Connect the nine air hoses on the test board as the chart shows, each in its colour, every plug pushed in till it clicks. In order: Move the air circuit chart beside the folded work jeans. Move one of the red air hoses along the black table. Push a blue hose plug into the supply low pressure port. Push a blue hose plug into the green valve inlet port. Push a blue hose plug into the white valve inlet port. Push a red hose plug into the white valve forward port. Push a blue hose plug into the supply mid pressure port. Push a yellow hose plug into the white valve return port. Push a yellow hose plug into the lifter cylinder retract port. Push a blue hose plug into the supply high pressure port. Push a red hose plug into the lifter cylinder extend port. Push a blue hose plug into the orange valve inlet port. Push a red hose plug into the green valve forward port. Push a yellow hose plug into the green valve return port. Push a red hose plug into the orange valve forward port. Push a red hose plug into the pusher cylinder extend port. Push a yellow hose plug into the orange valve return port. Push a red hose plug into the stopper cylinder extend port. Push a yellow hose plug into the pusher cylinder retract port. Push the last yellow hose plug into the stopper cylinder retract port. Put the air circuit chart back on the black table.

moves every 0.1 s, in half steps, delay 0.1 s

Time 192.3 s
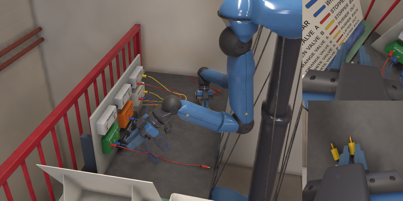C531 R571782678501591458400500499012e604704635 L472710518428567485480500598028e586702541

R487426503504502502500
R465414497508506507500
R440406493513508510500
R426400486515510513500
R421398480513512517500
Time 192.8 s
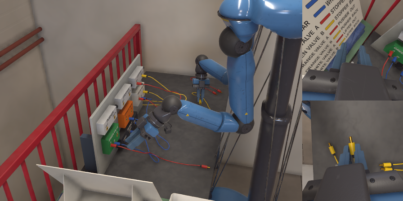C531 R562760678494594466400494503012e607703630 L472710518427567485479500598028e586702541

R423404466509514518500
R431414452505518514500
R438432442498528504500
R445450434494536495500
R452472431490540487500
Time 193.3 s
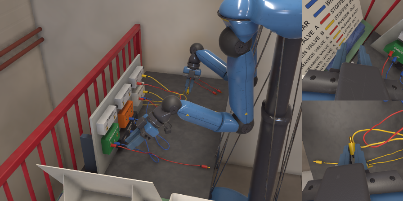C531 R543738666480595475404485522012e613702629 L472710518427567485479500598028e586702541

R458488432489544483500
R465500434491548479500
R471506436495550476500
R479510436496552475500
R483514438499552476500
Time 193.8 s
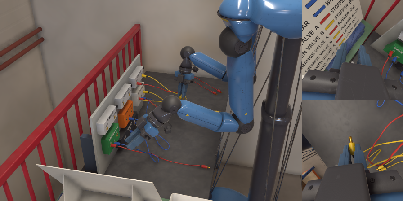C531 R533736647488597477421504561012e614703636 L472710518428567485479500598028e586702541

R485518438502552476500
R487522440505554476500
R489526440507554480500
R489526440511554481500
R489526440513554485500
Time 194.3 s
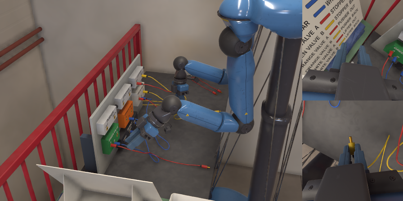C531 R530742631499599486463513592012e609703641 L472710518428567485479500598028e586702541

R487524437514554489500
R485520434515554493500
R482518431516554498500
R474516424516552505500
R464514417516548511500
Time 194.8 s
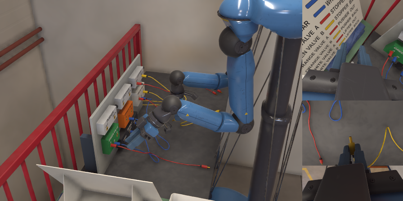C531 R526749613502600501514499599012e600704640 L472710518428567485479500598028e586702541

R446510410512542519500
R427504407508532524500
R404494420505514526500
R384488437503500528500
R377482451502490526500
